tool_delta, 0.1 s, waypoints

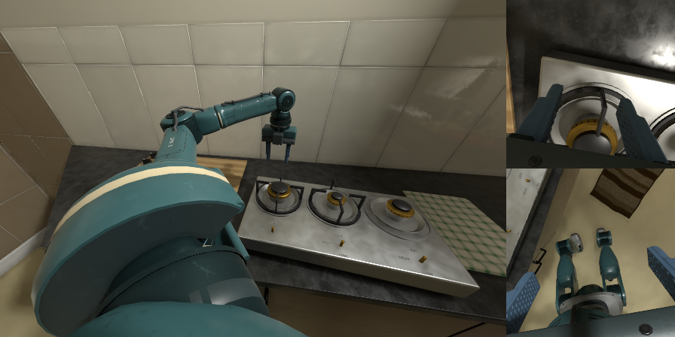R 378 17 4, 0 100 0, 50 0 -87, 110. L 89 323 538, 1 100 0, 97 -1 -26, 55. Base. Head 60 34. Camera 496, 0 56 83, 100 0 0

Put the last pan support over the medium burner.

R500500500500500500500 L496447505501500493500 B500500500 E498500
